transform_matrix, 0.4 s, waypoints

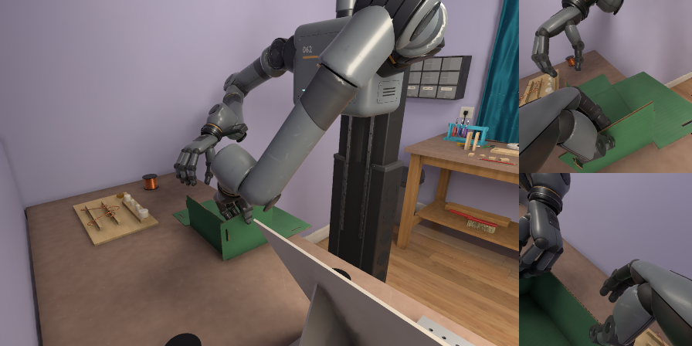R 462 -144 156, 24 22 -95, 90 32 30, 45, tips 17 16 123, 26 77 125, 6 78 125, -15 78 121. L 428 30 99, -35 0 -94, 2 100 0, 0, tips 17 -39 122, 24 -52 124, 6 -52 124, -13 -52 121. Base. Camera 780 574 445, -56 -76 -34, -80 60 -2
right matrix: -0.369 0.898 0.240 0.462 0.921 0.320 0.220 -0.144 0.120 0.302 -0.946 0.156; gripper: 0.045; thumb: 0.017 0.016 0.123; index: 0.026 0.077 0.125; middle: 0.006 0.078 0.125; ring: -0.015 0.078 0.121
left matrix: -0.937 0.017 -0.348 0.428 0.018 1.000 0.003 0.030 0.348 -0.004 -0.938 0.099; gripper: 0.000; thumb: 0.017 -0.039 0.122; index: 0.024 -0.052 0.124; middle: 0.006 -0.052 0.124; ring: -0.013 -0.052 0.121
base: 0.000 0.000 0.000

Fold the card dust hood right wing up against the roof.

right matrix: -0.542 0.803 0.247 0.451 0.834 0.479 0.274 -0.184 0.102 0.355 -0.929 0.161; gripper: 0.051; thumb: 0.017 0.013 0.123; index: 0.026 0.080 0.125; middle: 0.006 0.081 0.125; ring: -0.015 0.080 0.121
left matrix: -0.938 0.016 -0.347 0.428 0.016 1.000 0.004 0.030 0.347 -0.002 -0.938 0.099; thumb: 0.022 -0.071 0.106; index: 0.023 -0.035 0.116; middle: 0.006 -0.044 0.120; ring: -0.012 -0.046 0.118
